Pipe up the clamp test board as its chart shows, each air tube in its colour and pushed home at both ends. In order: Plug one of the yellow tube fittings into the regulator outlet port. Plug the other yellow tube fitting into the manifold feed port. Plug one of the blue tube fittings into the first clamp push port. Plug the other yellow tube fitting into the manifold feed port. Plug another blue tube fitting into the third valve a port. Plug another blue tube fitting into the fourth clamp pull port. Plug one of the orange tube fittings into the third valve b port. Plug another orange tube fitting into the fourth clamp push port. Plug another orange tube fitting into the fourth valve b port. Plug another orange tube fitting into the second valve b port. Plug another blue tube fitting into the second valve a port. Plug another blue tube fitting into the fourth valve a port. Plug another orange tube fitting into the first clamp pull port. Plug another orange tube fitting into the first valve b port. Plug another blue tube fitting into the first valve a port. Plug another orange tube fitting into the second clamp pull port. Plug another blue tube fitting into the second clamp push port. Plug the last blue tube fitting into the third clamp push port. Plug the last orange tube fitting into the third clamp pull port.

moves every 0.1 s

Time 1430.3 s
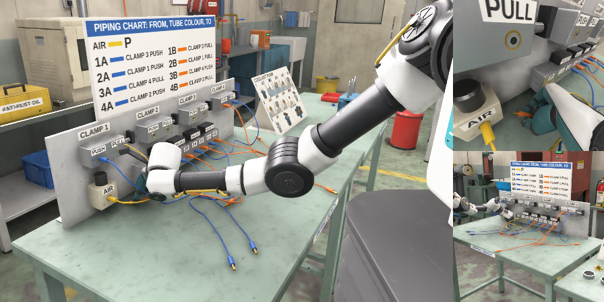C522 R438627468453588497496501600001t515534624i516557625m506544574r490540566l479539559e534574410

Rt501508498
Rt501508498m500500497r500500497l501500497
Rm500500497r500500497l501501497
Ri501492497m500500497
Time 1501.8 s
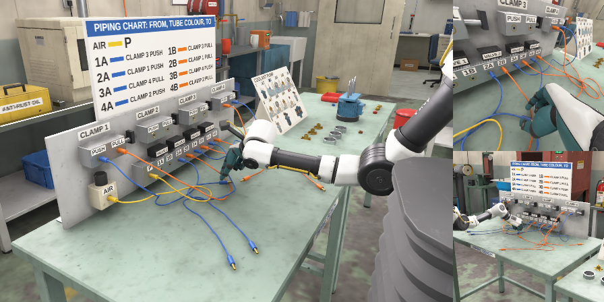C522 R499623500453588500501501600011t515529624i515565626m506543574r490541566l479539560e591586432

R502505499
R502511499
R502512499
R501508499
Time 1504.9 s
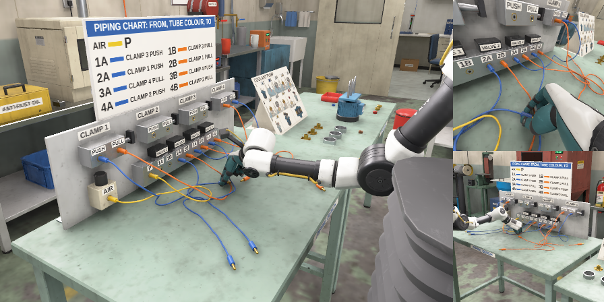C522 R499629500453588500501501600000t515534624i516556626m506544564r490541557l479541552e590586432

R491496499t500507498i501494498l500501499
R492496499i501494498m500500501r500501500l500500501
R495494498r500500502
R498492498t501506498m500500502l500499502
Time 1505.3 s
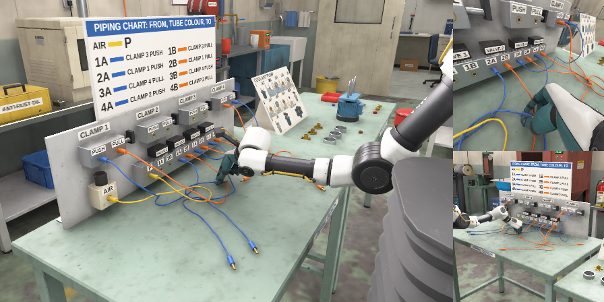C522 R496627500453588500501501600001t515534624i516557626m506544565r490542558l478541552e587585432

R501491499m500500502r500500502
R503491499
R507493499
R510495498
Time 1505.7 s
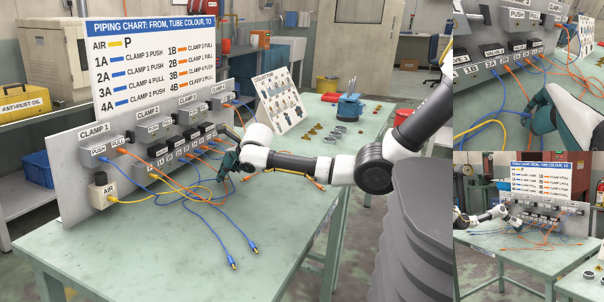C522 R498625500453588500501501600001t515534624i516556626m506544567r490542559l478541553e588585432

R513496496501504500500
R516497493500508500500
R515497489500511500500
R514497488500512500500
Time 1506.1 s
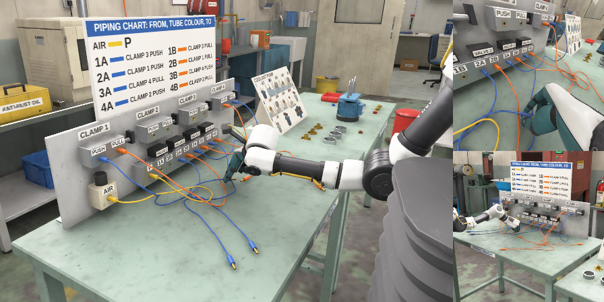C522 R503624497453588505513501599001t515534624i516556626m506544567r490542559l478541553e592588429

R512498488500513500500i501493498l501500501
R511498489500513499500
R509498489500513500500
R508498488500513500500
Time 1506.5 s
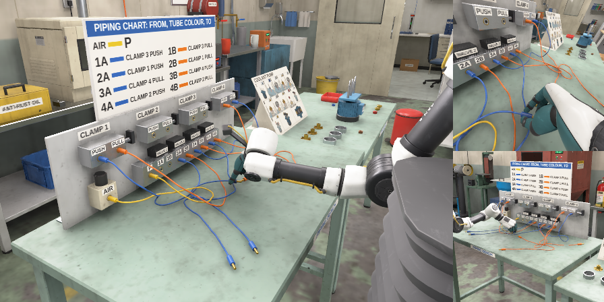C522 R508624493455588514531501595001t515534624i516556626m506544567r490542559l479541554e592589424

R508498488500513500500
R507498489500513500500
R507498489500513500500
R507499488500512499500
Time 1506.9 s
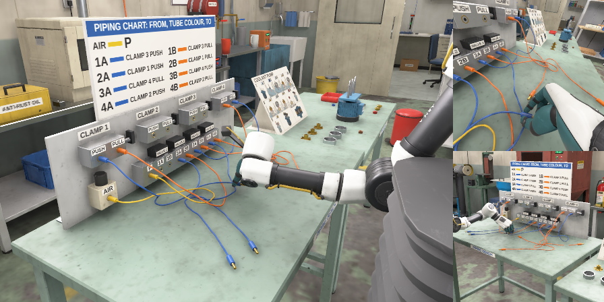C522 R511624489458588522548501588001t515534624i516556626m506544567r490542559l479541554e590589419

R506499488500513499500
R506500489500513500500
R506500489500513500500
R506499488500513500500
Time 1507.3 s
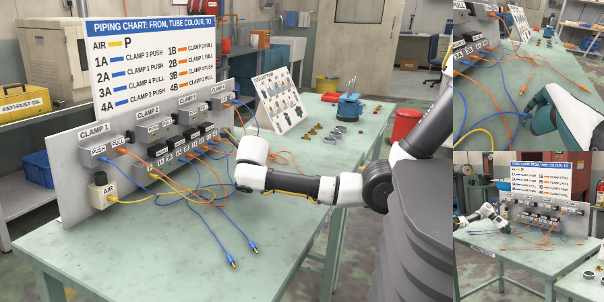C522 R513624485463588529563501578001t515534624i516556626m506544567r490542559l479541554e587588415

R505499487500512500500
R506500487500512500500
R506500487500513500500
R506500487500513500500
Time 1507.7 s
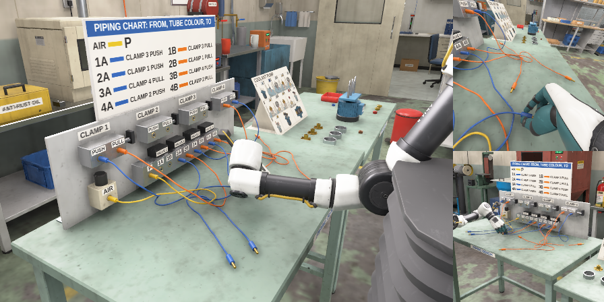C522 R516625480469588535576501565001t515534624i516556626m506544567r490542559l479541554e583587412

R506500487500513500500
R506502486500513499500
R506502485500513499500
R506502484500512500500
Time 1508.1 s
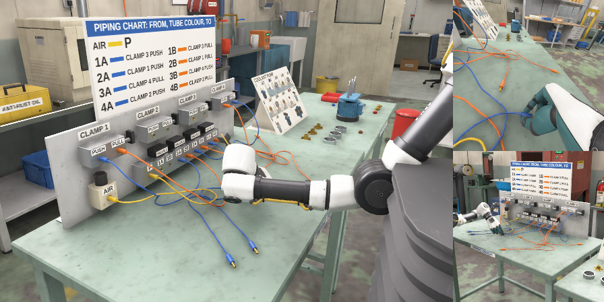C522 R518626475476588540587500550001t515534624i516556626m506544567r490542559l479541554e580585410

R506503484500509500500
R506504486500507500500
R505503490
R504502493
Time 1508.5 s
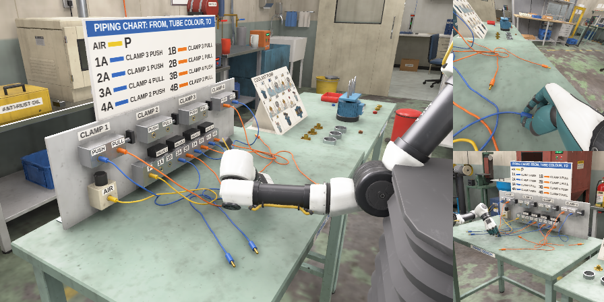C522 R520628470479588542590501543001t515534624i516556626m506544567r490542559l479541554e579585407

hold
R501499497
hold
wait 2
Rt500503499i500497499
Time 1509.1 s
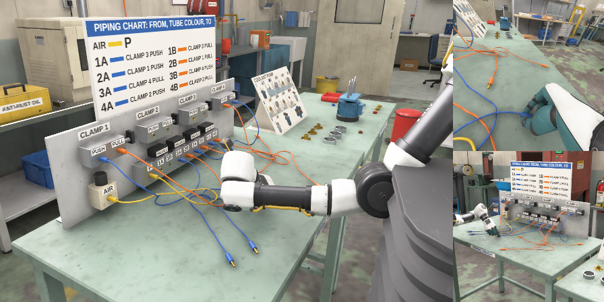C522 R520629469479588542590501543001t515534624i516556626m506544567r490542559l479541554e579585406

Rt500499500i500499500
Rt500498500i500502500
Rt500496500i500504500
Rt500491500i499512499m500500502r500499502l500500501
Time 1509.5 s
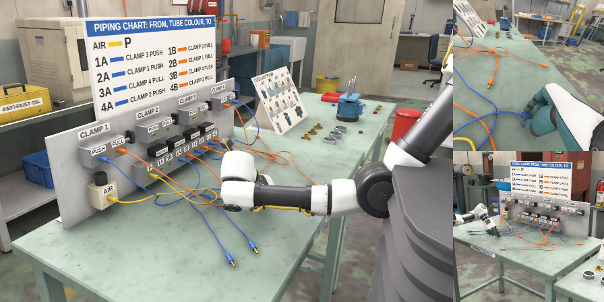C522 R520629469479588542590501543004t515532624i516557626m506544567r490542559l479541554e579585406

Rt500493500i499510499r500500502l500499503
Rt500498500m500501503r499500503l500499504
Ri499501500m500500502r499500503l500499504
Rm500500502r500500502
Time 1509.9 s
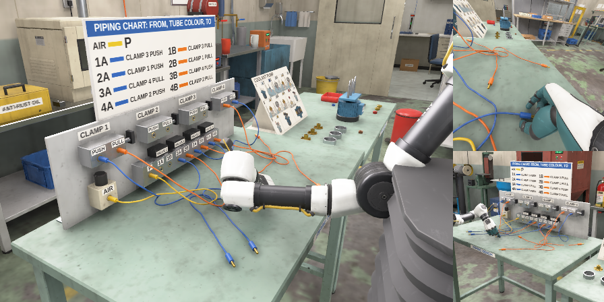C522 R520629469479588542590501543015t515526624i515568625m506545570r490542563l479539558e579585406

Ri500499500m500500502r500500502
R501497499m500500502
R501495499m500500502r500499501
R501494499m500500502r500499501
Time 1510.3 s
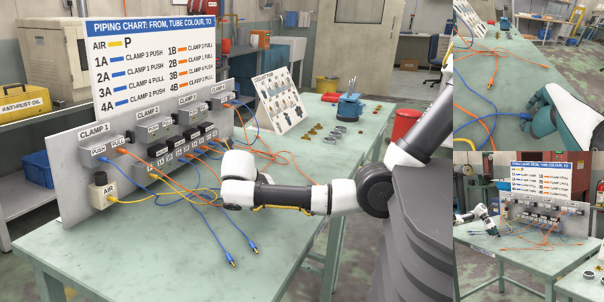C522 R521628470479588542590501543013t515527624i515567625m507544572r490541565l478539559e580585406

hold
Rm500500502r500499501
hold
Rm500499501
hold
R501494499
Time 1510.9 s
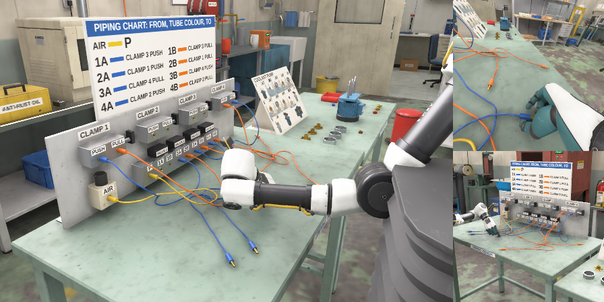C522 R521627469479588542590501543013t515527624i515567625m507543574r490540566l478539559e580585406

R501490500
R501487503
R501486506500499500500
R502486510500494500500
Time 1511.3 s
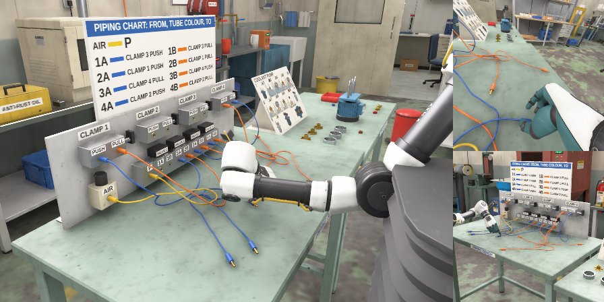C522 R521623471479588542590501543013t515527624i515567625m507543574r490540566l478539559e580585407

R503487513500488500500
R503489513500484500500
R503491512501483500500
R503493511501483500500
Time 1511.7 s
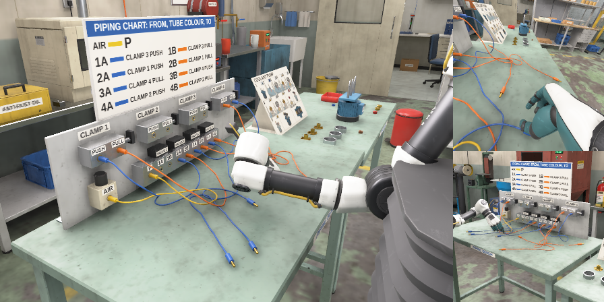C522 R522619477470588536578501563013t515527624i515567625m507543574r490540566l478539559e586588408

R502495511501483500500
R502496511500482500500
R502496510500482500500
R502496509500483501500
